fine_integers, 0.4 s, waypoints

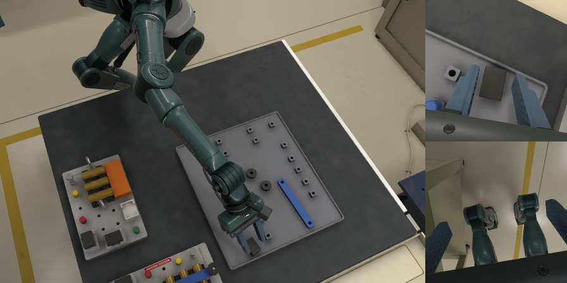R 416 -29 228, 0 0 -100, 0 -100 0, 110. L 225 914 52, 3 60 -80, 100 -5 0, 39. Base. Camera 516 1039 1034, -35 -37 -86, -77 63 4
41567,-2896,22844,-31414,6,0,11000,22488,91369,5220,-18998,-18151,-6286,3930,0,0,0

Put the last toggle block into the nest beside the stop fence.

41564,-2888,22844,-31414,4,0,11000,22436,91229,2738,-19180,-18002,-6354,3930,2,-1,-4
